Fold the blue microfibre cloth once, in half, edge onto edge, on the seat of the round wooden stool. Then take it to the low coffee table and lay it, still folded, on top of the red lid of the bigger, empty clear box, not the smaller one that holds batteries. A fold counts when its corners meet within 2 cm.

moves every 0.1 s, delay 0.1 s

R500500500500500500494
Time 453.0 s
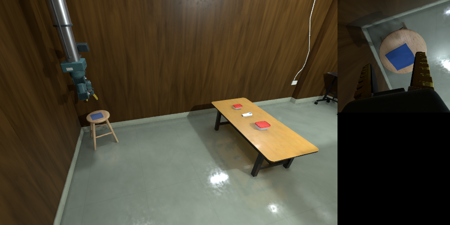C532 R252757736500600500597500525092e270699663

R501504497500499500500
R504509493500497500484
R508517486500495500500
R511526480500492500477
R513532475500490500500
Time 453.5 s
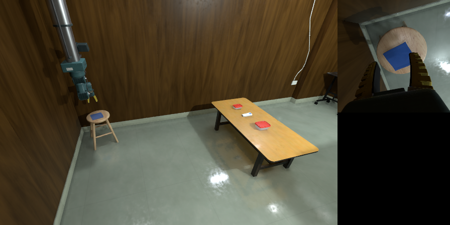C532 R255764730500600500595500533067e273702658

R514536472500489500475
R514538472500489500500
R514538474500490500500
R511537480500493500500
R507537486
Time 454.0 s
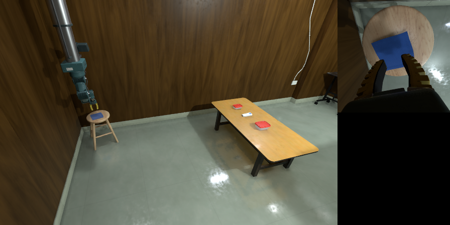C532 R262784716500600500587500549043e278707646

R504531492501499500500
R502521496
R501512498
hold
hold
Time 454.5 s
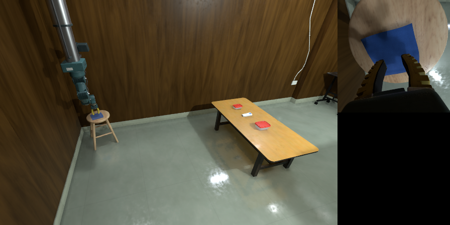C532 R263794714500600500586500550043e279710646

hold
hold
R500502500
R501504501
R501505501499499500500
R501505500
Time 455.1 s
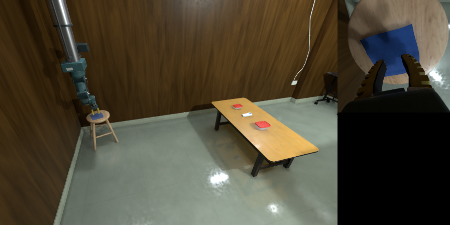C532 R263796714500600500586500551043e278710647

R501505501
R501505501
R501506501500499501500
R500506500
R500506500
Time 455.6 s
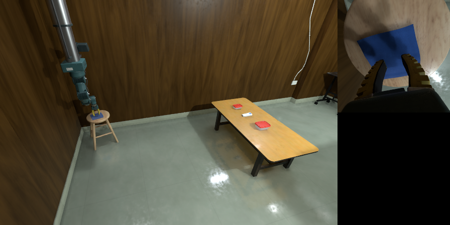C532 R264799715499600499586501552043e278711648

R500505500
R500505500
R500506500
R500506500
R500505500
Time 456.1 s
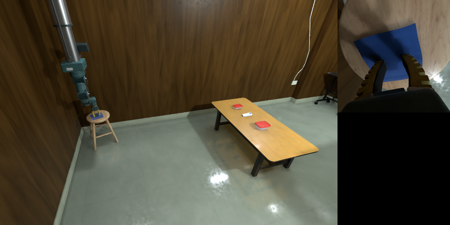C532 R264802715499600499586501552043e277712649

R500506500
R500506500
R500500500
hold
R500501499
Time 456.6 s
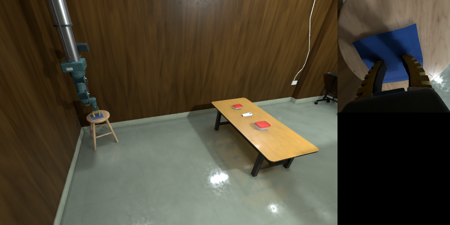C532 R264803715499600499586501552042e277712649

hold
hold
hold
R500502499
R500503499500500500490
R500503499500500500490
